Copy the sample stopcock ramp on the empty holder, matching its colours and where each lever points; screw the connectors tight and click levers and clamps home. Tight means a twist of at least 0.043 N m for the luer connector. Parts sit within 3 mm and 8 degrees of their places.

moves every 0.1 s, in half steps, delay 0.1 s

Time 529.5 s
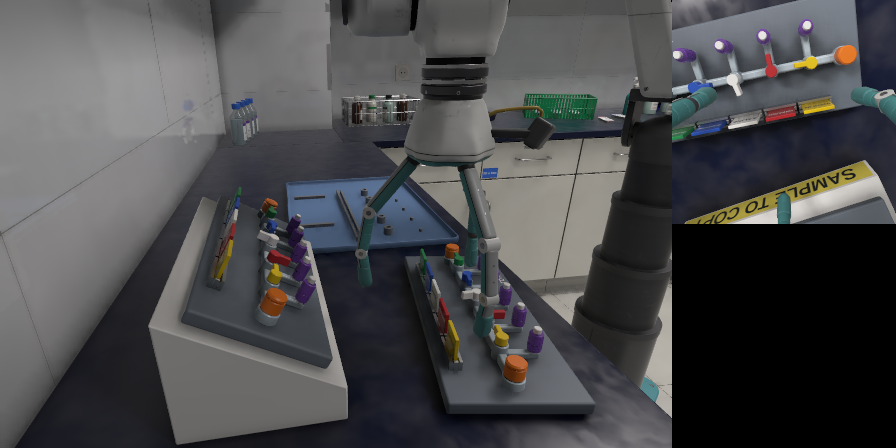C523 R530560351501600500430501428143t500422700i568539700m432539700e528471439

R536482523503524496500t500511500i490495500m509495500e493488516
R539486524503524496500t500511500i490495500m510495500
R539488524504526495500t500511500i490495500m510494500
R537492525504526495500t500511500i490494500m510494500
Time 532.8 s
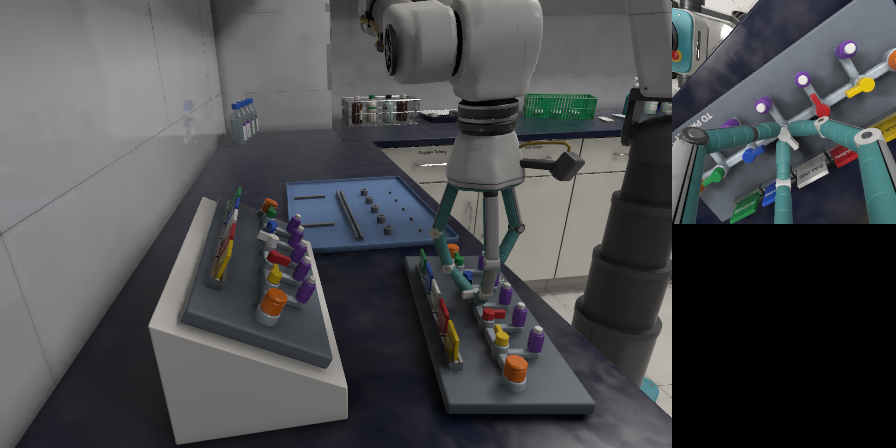C523 R544570362507600503409508458009t500490699i510506699m490505699e527476445

R502488499
R502488499500502500500
R502490499500516500500
R503494501500530500500i498499499
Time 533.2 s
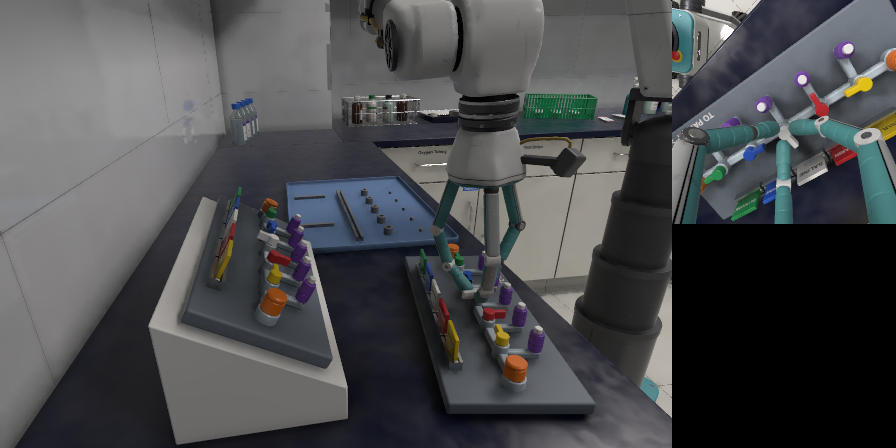C523 R544569361507600503409508460011t500488700i511506700m489506700e526476445

R503498501500530500500
Rm501500499
Ri499500500
hold
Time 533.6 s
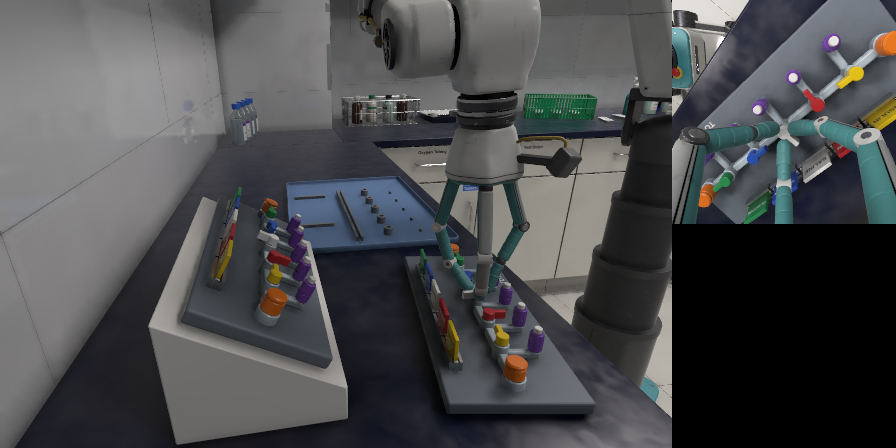C523 R544569361508600502404508472011t500488700i510505699m490506699e526476446

hold
hold
Rm501499500
hold
hold
Ri498501500m502499500
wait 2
Rt500495499i503502499m496502499
Rt500494500i505503499m495503499
Rm494503499
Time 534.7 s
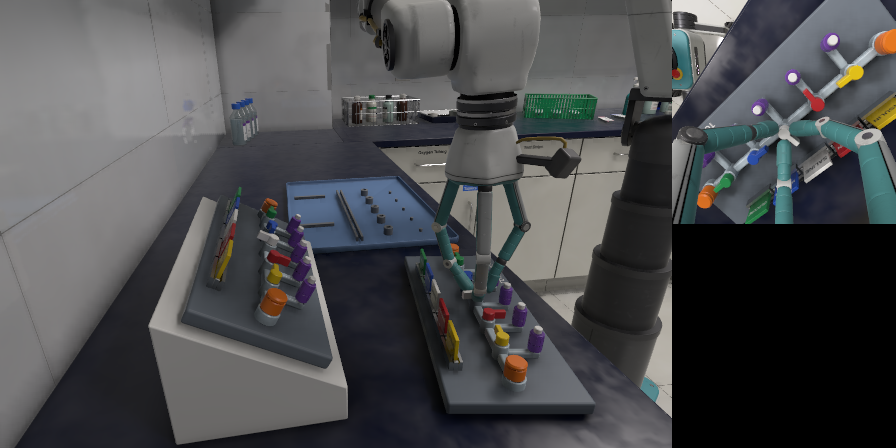C523 R544569362508600502404508472018t500484699i512508699m487508699e526476446

R503498501i503501500m497501500
R503486501m499500501
R503464501
R500444500
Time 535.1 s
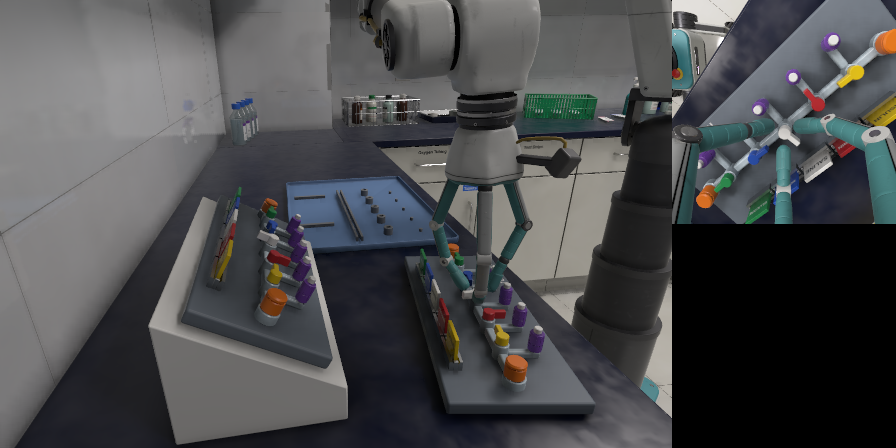C523 R544568362508600502404508472023t500482700i515509699m484509700e526475446

R495436498500502500500m501500500
R487446498501506502500t500494500i505502501m496503500
R475462496500510504500t500489500i510505501m491506500
R468478492500512504500t500485500i513508501m486508500
